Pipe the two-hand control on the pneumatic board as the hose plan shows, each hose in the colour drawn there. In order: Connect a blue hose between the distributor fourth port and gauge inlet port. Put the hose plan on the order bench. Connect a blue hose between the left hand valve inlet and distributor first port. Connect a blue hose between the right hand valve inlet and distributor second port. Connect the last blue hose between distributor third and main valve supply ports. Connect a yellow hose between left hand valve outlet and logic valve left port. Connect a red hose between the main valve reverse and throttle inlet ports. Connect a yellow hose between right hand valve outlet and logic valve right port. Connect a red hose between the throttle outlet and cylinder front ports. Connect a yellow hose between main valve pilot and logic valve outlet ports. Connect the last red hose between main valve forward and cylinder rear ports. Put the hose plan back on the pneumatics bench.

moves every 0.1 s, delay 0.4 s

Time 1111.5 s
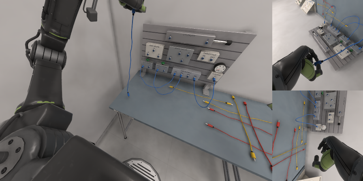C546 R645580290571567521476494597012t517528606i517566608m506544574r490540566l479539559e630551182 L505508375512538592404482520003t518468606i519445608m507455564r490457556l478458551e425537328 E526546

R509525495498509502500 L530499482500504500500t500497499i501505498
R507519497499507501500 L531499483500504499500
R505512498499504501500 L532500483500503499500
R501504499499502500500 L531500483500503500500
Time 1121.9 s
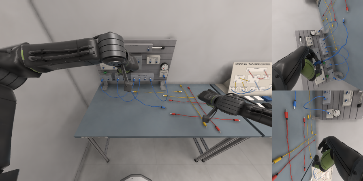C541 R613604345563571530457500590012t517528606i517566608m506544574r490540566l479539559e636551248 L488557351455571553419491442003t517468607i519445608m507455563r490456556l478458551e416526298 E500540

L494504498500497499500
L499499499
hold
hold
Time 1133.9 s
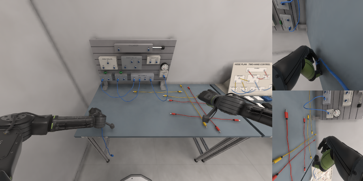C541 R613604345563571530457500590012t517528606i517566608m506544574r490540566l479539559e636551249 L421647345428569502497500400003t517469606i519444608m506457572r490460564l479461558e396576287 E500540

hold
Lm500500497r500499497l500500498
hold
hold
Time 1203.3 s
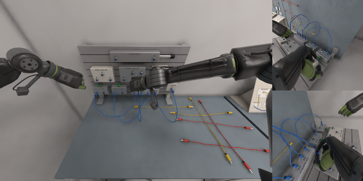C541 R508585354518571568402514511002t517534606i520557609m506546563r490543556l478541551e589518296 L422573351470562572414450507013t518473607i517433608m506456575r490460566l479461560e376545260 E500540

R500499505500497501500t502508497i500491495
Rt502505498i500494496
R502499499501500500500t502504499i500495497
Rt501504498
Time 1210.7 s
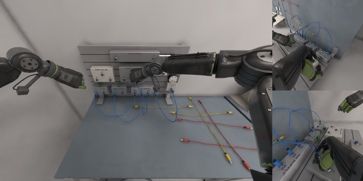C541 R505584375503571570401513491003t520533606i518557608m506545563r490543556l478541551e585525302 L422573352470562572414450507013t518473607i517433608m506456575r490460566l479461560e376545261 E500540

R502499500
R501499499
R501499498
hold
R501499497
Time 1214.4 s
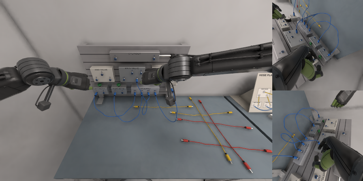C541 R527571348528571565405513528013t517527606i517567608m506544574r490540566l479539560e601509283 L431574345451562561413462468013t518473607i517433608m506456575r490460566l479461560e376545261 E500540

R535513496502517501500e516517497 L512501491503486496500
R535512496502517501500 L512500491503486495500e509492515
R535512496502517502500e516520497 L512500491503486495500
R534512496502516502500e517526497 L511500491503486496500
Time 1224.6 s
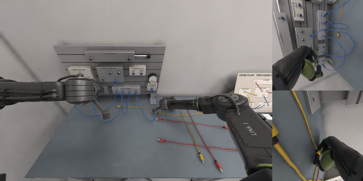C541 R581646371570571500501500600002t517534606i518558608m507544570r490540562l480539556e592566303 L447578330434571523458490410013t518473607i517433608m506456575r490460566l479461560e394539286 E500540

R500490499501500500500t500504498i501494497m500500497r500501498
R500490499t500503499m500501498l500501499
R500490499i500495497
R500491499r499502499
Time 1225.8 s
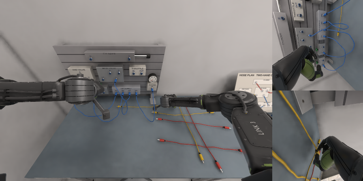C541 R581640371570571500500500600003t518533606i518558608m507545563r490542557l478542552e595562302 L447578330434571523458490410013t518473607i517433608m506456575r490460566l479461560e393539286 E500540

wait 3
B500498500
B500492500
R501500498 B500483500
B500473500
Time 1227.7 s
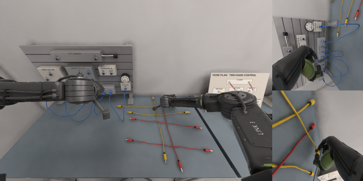C541 R581640370570571500500500600003t518533606i518558608m507545563r490542557l478542552e591563302 L447578330434571523458490410013t518473607i517433608m506456575r490460566l479461560e390539286 E500540

B499462500
B500470500
B500479500
B500490500
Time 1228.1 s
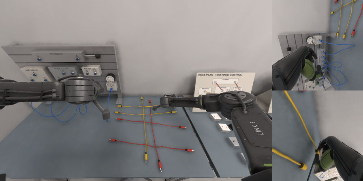C541 R581640370570572500500500600003t518533606i518558608m507545563r490542557l478542552e591563302 L447578330434571523458490410013t518473607i517433608m506456575r490460566l479461560e390539286 E500540

hold
hold
hold
hold
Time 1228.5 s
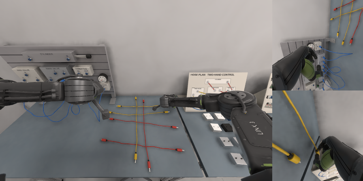C541 R580640370570572500500500600003t518533606i518558608m507545563r490542557l478542552e592563303 L446578330434571523458490410013t518473607i517433608m506456575r490460566l479461560e391539286 E500540

hold
hold
hold
hold
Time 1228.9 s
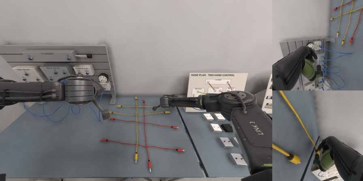C541 R581640370570571500500499600003t518533606i518558608m507545563r490542557l478542552e595562302 L447579330434572523458490410013t518473607i517433608m506456575r490460566l479461560e394539286 E500540

L500500499
L504505503501499500500
L509511508501497500500
L514517512501495499500
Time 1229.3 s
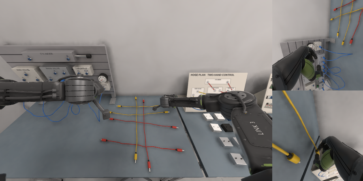C541 R581640370570571500500500600003t518533606i518558608m507545563r490542557l478542552e594563302 L447578330434571523458490410013t518473607i517433608m506456575r490460566l479461560e393539286 E500540

L517522516502495499500
L520526519502494500500
L521527520503493500500
L522528520503493499500
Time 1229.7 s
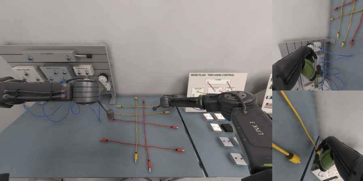C541 R581640371570571500500499600003t518533606i518558608m507545563r490542557l478542552e595563303 L449582333433571522461491408013t518473607i517433608m506456575r490460566l479461560e396540289 E500540

L522528520503494499500e530515518
L522528520503494499500
L521529519503493499500
L518529520503493499500
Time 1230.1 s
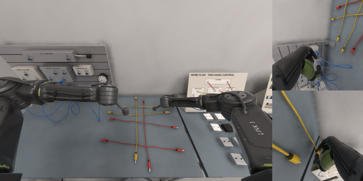C541 R581640370570571500500500600003t518533606i518558608m507545563r490542557l478542552e595563302 L458593341432571517470494405013t518473607i517433608m506456575r490460566l479461560e407546298 E500540

L514529522502494499500
L506529523501494499500
L499531524501494500500e517516503
L494532525501495500500
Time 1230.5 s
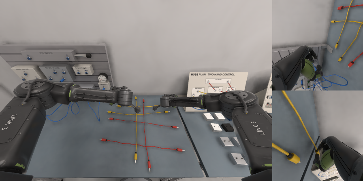C541 R581639370570571500500499600003t518533606i518558608m507545563r490542557l478542552e595562302 L467605350431571512480498402013t518473607i517433608m506456575r490460566l479461560e420552305 E500540

L493531525501495499500
L493533525500495499500
L493532524500495500500
L496532514501497500500
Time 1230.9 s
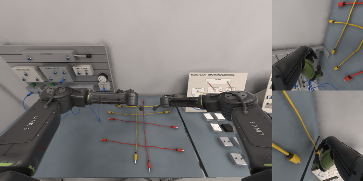C541 R581640370570571500500499600003t518533606i518558608m507545563r490542557l478542552e594563302 L469620360430571507490499401013t518473607i517433608m506456575r490460566l479461560e430562308 E500540

L498531504
L499525499
L499517499e506508499
L499508499
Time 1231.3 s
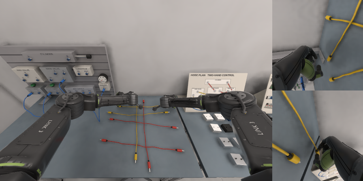C541 R581641370570571500500499600003t518533606i518558608m507545563r490542557l478542552e594563302 L466634371430571501498499400013t518473607i517433608m506456575r490460566l479461560e437570308 E500540

hold
hold
hold
hold
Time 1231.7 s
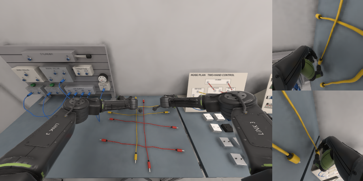C541 R581640370570571500500500600003t518533606i518558608m507545563r490542557l478542552e594562302 L466644371430571501498500400013t518473607i517433608m506456575r490460566l479461560e441576307 E500540

L500500499
L500502498499499499500
L500503498
L500502499500500500500
Rt499503498i501494497 L500502499
L499502499
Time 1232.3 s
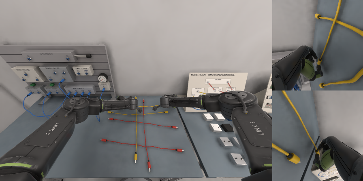C541 R581640370570571500500500600003t518533606i518558608m507545563r490542557l478542552e595562302 L466644371430572502498500400013t518473607i517433608m506456575r490460566l479461560e441576307 E500540

L498502499
L499502499
L499502498
L499499499
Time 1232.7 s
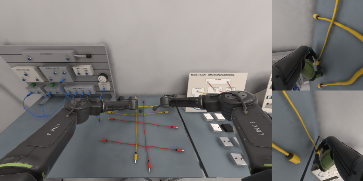C541 R581640370570571500500500600003t518533606i518558608m507545563r490542557l478542552e594562302 L467645371430572501498499400013t518473607i517433608m506456575r490460566l479461560e442577307 E500540

hold
hold
hold
hold
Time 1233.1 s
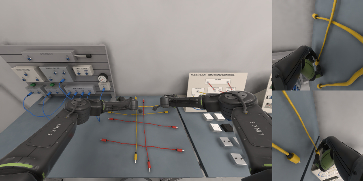C541 R581640370570571500500499600003t517534606i518558608m507545563r490542557l478542552e594562302 L467646371430572501498499400013t517472606i517433608m506456575r490460566l479461560e442578307 E500540

hold
Lt501496500i501505500
Lt501495500
L499500498
Li500505500
Lt500499500i500505500
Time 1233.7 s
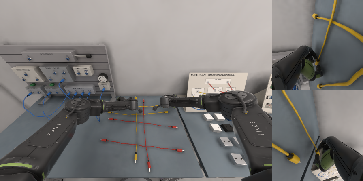C541 R581640370570571500500500600003t517534606i518558608m507545563r490542557l478542552e594562302 L467646371430572501498499400013t517472606i517433608m506456575r490460566l479461560e442577307 E500540

Lt500499500
Lt500498500i501505500
Lt500500499i500501499
Lt501497498i501504498m500500498r500500498l500500498
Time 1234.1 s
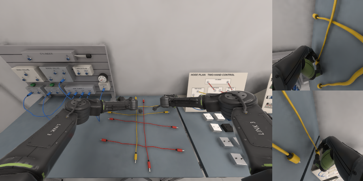C541 R581640370570571500500499600003t517534606i518558608m507545563r490542557l478542552e594562302 L467646371430572501498499400005t518468606i518438608m506456575r490460566l479461560e442577307 E500540

Lt501494497i501506496m500500497r500500497
Lm500500497l501500497
L499498499t500494497i501507496m500500497r500500497
L499496499t501493497m500500497r500500497l501500497
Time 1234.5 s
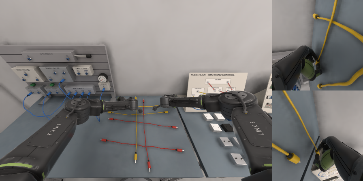C541 R581640370570571500500500600003t517534606i518558608m507545563r490542557l478542552e594562302 L467646371430572501498499400003t517467606i518441608m506456575r490460566l479461560e442577307 E500540

L499492499t500495498i501507497m500500497r500500497
L500490499t500498499i501504499m500500497r500500497l500500498
L500489499t500499499i501503499m500500497r500500497l500500498
Lm500500497
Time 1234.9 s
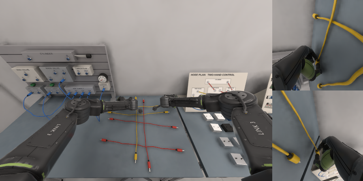C541 R581640370570571500500500600003t517534606i518558608m507545563r490542557l478542552e594562302 L467646371431572501498499400002t518466606i518442607m507456571r490460563l480461557e442577307 E500540

L499496499m500500497r500499498l500499498
Lt500497499i501505498
hold
Li500505498m500499499r499499499l500499499
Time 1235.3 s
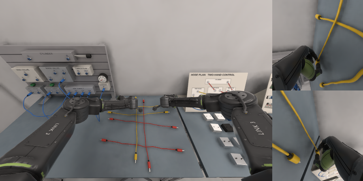C541 R581640370570571500500500600003t517534606i518558608m507545563r490542557l478542552e594562302 L467643371431572501498499400002t518466606i519442608m507456567r490460560l479461554e441576307 E500540

hold
hold
R497494497500498500500 L500493497500501500500
R494487494500495500500 L500486494500503500500
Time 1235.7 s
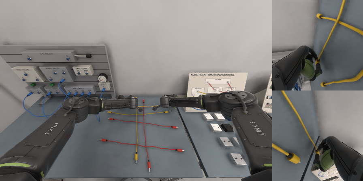C541 R581640370570571500500500600003t517534606i518558608m507545563r490542557l478542552e594562302 L467642371430572501498499400002t518466606i519442608m507456565r490459558l479460552e441575307 E500540

R491478490500493500500 L500476491500505500500
R489471486500490500500 L500468488500507500500
R485466485500488500500 L500462485500510500500t500496498r500499499l500499500e476475500
R482465483500488500500t500504498i502493496 L499461482500512500500t500495498i501506497
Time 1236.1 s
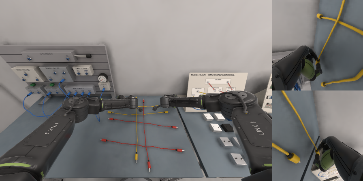C541 R581639370570571501499500600003t517534606i518558608m507545563r490542557l478542552e595562302 L467641371430572501498499400003t518466606i518442608m507455564r490459557l479459552e440575307 E500540

R480465482500488500500t500505498i502492495e511478492 L499460480500514500500t500494497i501507496m500500499
R480466482499488500500t500506497i502491495l500500499 L499459478500515500500t500493497i501508496r500499499
R480465482499488500500t500507496i501490494r500501499 L499458478500515500500t500492496i502509495
R480466482500488500500t500508496m500500499 L499460477499515500500t501491496
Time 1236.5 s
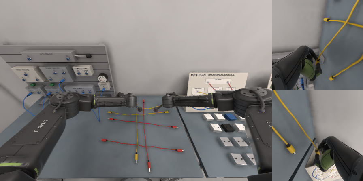C541 R577630366569571509488499599003t517534606i518558608m507545563r490542557l478542552e601555298 L467631367431572507489499401003t518466606i518442608m507455564r490458557l479459551e432567308 E500540

R481465482500488500500t500507497e507480491 L500461477499515500500i502510495e475475488
R480465482500487500500 L500463479499516501500
R479467480499487499500 L501468481498516502500
R477470479498487498500t501506497i502492495 L502475483498516502500
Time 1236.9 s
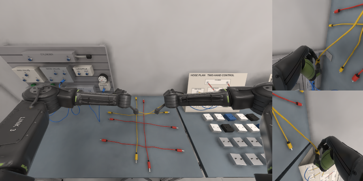C541 R568615359566572523467500595003t517534606i519558608m507545563r490543556l478542551e607547295 L468613359435572524465500406003t518466606i518442608m507455563r490457556l478458551e419557305 E500540

R475473478498487498500t500503499i501494497e498481495 L502479483497515503500i502509495l500500499
R474475477497486498500 L502480483497515503500t500494497i501506496e486485488
R473475476497486497500 L502479483497516503500t500496498i501504497
R473474476497486497500t500504498i501494496 L502479484497516503500i500505497
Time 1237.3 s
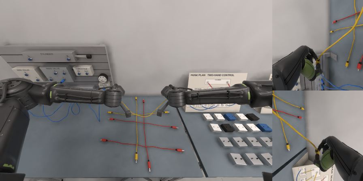C541 R559600352561571535450500587003t517534606i518558608m507545562r490543556l478542551e610538291 L468597351441571538444498417002t518466606i519442608m507455563r490457556l478458551e409547300 E500540

R473476476497485497500t500503498m500500501 L502480484497515504500l500500501
R474476477497485497500 L501479484497515504500
R475477478497487498500l500500501 L502480484497515503500r500500501
R478478480498488498500 L502482486497514502500l501500500
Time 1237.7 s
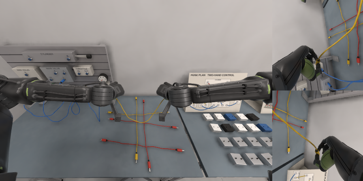C541 R548589343555571545433505574003t517533607i518558608m507545562r490543556l478542551e609530289 L470589344448570549426492433002t518466606i519442608m507455563r490457556l478458551e402541294 E500540

R483483484498490498500 L501486489498510502500
R488488488498493499500r500500501 L500490492499507502500m500500501
R494493493l501500500 L501494495499504501500
R498496497500499500500
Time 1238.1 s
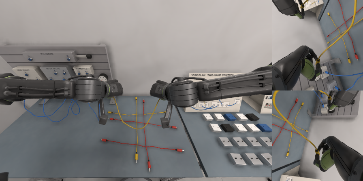C541 R536579334548570553420511558003t517533606i518558608m507545563r490543556l478542551e606523288 L471580338456570556414485452003t518466606i518442608m507455563r490457556l478458551e396537288 E500540

hold
hold
L500499499
hold
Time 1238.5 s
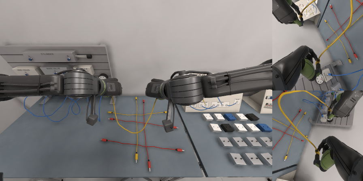C541 R531574329543571556414514549003t517533606i518558608m507545563r490543557l478542551e605519287 L472576335462570560409482463003t518466606i518442608m507455564r490457557l478458551e394535285 E500540

B500502501
B501508502
B502515503
B503522505
B504529508
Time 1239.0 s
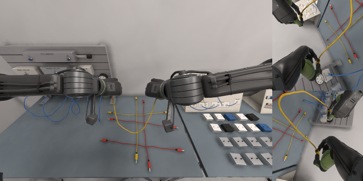C541 R531574329543571556414514549003t517533606i518558608m507545563r490543557l478542551e605519287 L472576335462571560409482462003t518466606i518442608m507455564r490457557l478458551e394535285 E500540

B505537509
B506543510
B507547511
B507551513
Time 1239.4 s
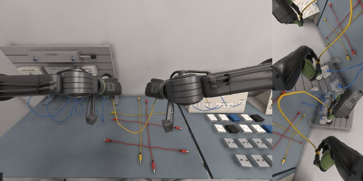C541 R530574329543571556414513549003t517533606i518558608m507545563r490543557l478542551e605519287 L471576335461570560409482462003t518466606i518442608m507455564r490457557l478458551e394535285 E500540

B507556514
B507560515
B508562515
B508564516
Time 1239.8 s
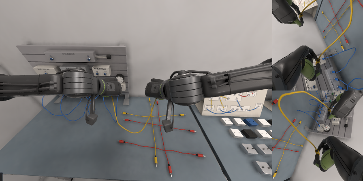C541 R530574329543571556414514549003t517533606i518558608m507545563r490543557l478542551e607519286 L472576335462571559409482462003t518466606i518442608m507455564r490457557l478458551e396535285 E500540

B508565516
B509566516
B509565516
B508563516
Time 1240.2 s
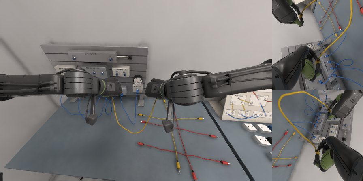C541 R530574329543571556414514549003t517533606i518558608m507545563r490543557l478542551e608519286 L472576335462571560409482462003t518466606i518442608m507455564r490457557l478458551e397535285 E500540

B507560515
Rt501503498i501495497 B508558514
R502499498 B507554513
B506549512
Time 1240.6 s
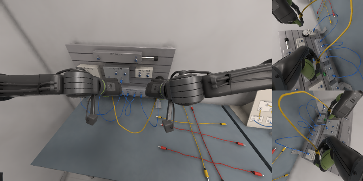C541 R531574329543571556414514549003t517533606i518558608m507545563r490543557l478542551e609519285 L472576335462571560409482462003t518466606i518442608m507455564r490457557l478458551e398535285 E500540

B506544511
B506538510
B504532508
B503525506
